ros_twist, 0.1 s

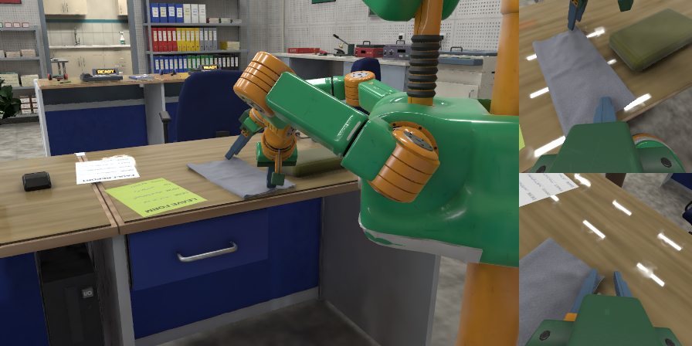R 530 -399 158, 63 -18 -76, -15 -98 10, 31. L 354 -185 152, 28 -61 -74, -92 -40 -1, 0. Camera 67 771 476, 30 -91 -29, -95 -31 -1

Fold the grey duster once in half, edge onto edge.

right_twist: {linear: {x: -0.012, y: 0.024, z: -0.003}, angular: {x: 0.25, y: -0.08, z: -0.03}}
right_gripper: {position: 0.031}
left_twist: {linear: {x: 0.000, y: 0.000, z: 0.000}, angular: {x: 0.00, y: 0.00, z: 0.00}}
left_gripper: {position: 0.000}
